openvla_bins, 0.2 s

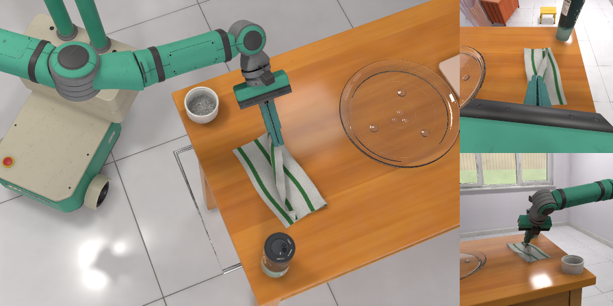R 118 -32 1544, 29 85 44, -95 33 0, 2. Camera 1504, 0 -38 -93

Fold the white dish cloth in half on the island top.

118 130 127 129 139 147 0
